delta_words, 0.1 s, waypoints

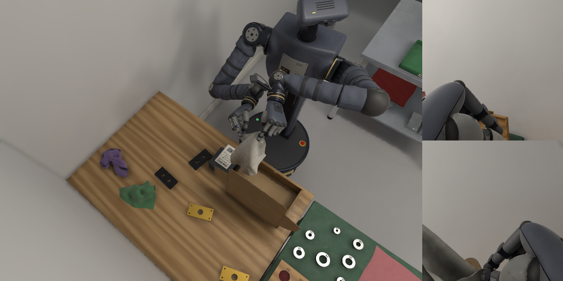R 75 1011 526, 11 25 -96, -92 -34 -20, 0, tips 15 41 125, 17 52 126, 6 45 63, -10 43 56, -22 41 51. L 128 888 445, -44 67 -60, -21 56 80, 0, tips 5 -45 123, 18 -45 124, 6 -45 62, -10 -43 56, -22 -42 51. Base. Camera 1386, -4 89 44, 100 5 0

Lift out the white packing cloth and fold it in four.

R left 20 up 10 away 10 tipaway 4 ccw 1 tipleft 9 open 1t502517494i503484493m500500500r500500500l500500500 L right 6 down 8 away 4 tipnear 2 cw 6 tipright 3 open 1t511485495i502512495m500500500r500500500l501501500
